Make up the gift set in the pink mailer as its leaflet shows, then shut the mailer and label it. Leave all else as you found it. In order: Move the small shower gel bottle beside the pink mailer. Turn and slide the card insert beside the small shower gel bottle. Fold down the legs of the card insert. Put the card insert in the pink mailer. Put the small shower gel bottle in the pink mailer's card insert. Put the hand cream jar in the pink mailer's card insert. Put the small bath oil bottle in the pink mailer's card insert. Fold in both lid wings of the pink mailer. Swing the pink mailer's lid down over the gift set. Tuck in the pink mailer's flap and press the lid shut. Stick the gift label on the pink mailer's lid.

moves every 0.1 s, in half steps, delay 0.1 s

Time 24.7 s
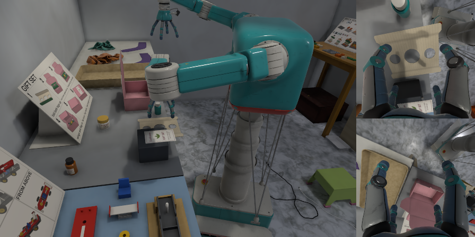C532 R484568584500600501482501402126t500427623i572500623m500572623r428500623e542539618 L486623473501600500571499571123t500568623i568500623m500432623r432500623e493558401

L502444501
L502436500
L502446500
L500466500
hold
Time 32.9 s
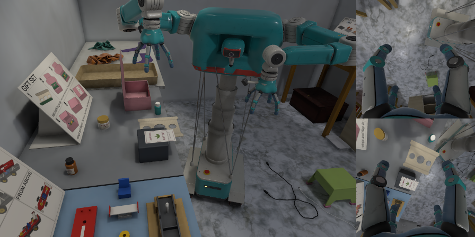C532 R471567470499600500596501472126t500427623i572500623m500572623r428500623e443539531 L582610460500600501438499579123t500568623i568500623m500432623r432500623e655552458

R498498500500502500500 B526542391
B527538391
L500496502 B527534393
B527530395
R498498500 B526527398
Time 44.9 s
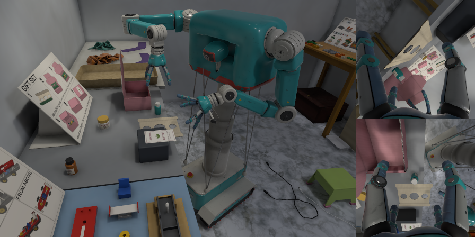C532 R480604513500600500581500442126t500427623i572500623m500572623r428500623e441553574 L511630478411542485517500401126t500572623i596500608m500428623r404500609e628629488

hold
hold
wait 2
R502494501
hold
hold
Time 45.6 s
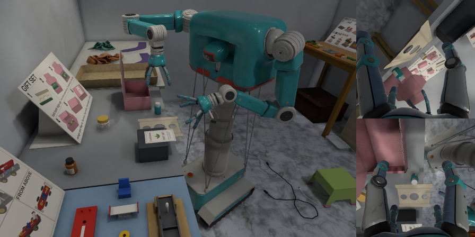C532 R480604513500600500581500442126t500427623i572500623m500572623r428500623e441553574 L511630478411542485517500401126t500572623i596500608m500428623r404500609e628629488

hold
R504492474t500506500i494500500m500494500r506500500
R509486446t500512500i488500500m500488500r512500500
R516480419t500511500i489500500m500489500r511500500
R518478402t500509499i490500499m500490499r510500499
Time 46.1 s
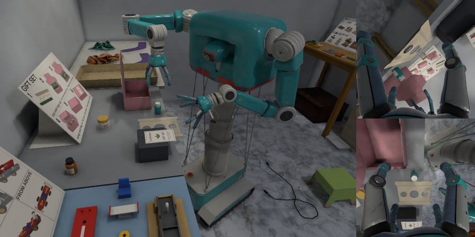C532 R482602503500600500581500442110t500438623i562500624m500562624r438500624e443552564 L511630478411542485517500401126t500572623i596500608m500428623r404500609e628629488

R519476396t500506500i489500500m500490500r510500500
R519480396t500505500i489500500m500489500r511500500
R518502402t500505500i488500500m500488500r512500500
R515532415t500506500i489500500m500489500r511500500
R509568448499498502500t500508500i495500500m500490500r510500500
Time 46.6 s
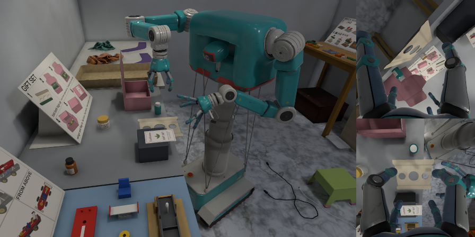C532 R487602476501600501581500442085t500447623i546500623m500546623r454500623e455552541 L511630478411542485517500401126t500572623i596500608m500428623r404500609e628629488

R504594483t500509500i495500500m500495500r505500500
R500604500t500509500i496500500m500497500r503500500
R499596502t500497500i498500500m500498500r502500500e508548500
R500578502500500500500t500506499i485500497m500486497r514500497
R500554502t500504500i499500500m500499500r501500500
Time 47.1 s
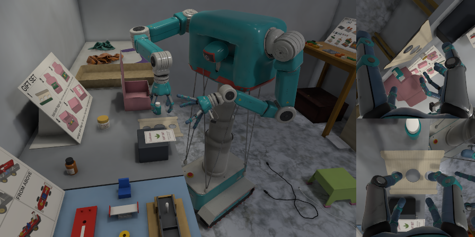C532 R487626474500600500582500442072t500454623i541500623m500540623r460500623e458565539 L511630478411542485517500401126t500572623i596500608m500428623r404500609e628629488

R500528502
Rt500502500
Rt500501500
Ri501500500
R502500500 L500502500500500502500
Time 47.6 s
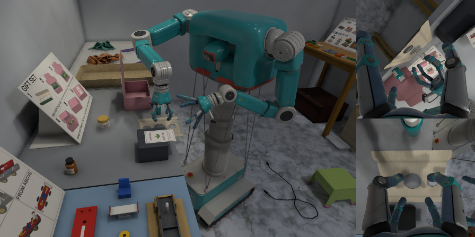C532 R487631474500600500582500442065t500460623i540500623m500539623r461500623e458567540 L511630478411542485517500401126t500572623i596500608m500428623r404500609e628629488

R503518497 L503526497498500515500
R507538494 L505554497495500528500
R509546494 L510574498495500536500
R506542492 L506582499494500541500
R503524495 L491566496493500537500
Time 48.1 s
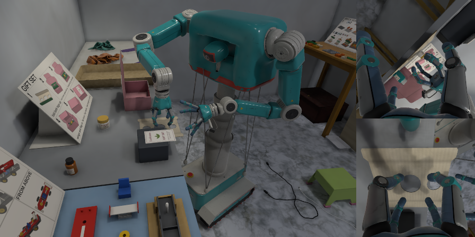C532 R488640472500600500582500442065t500460623i540500623m500539623r461500623e462573538 L512642477404522483517500401126t500572623i596500608m500428623r404500609e635626494

R502506500 L474540494495500530500
L461516493497500521500
L459504494498500515500
L472496497
hold
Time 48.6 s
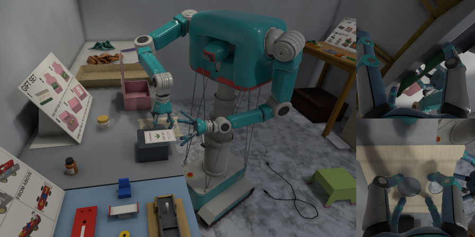C532 R488642472500600500582500442065t500460623i540500623m500539623r461500623e462573538 L504651475401500483517500401126t500572623i596500608m500428623r404500609e624628498

hold
hold
hold
R500502500
R500508500
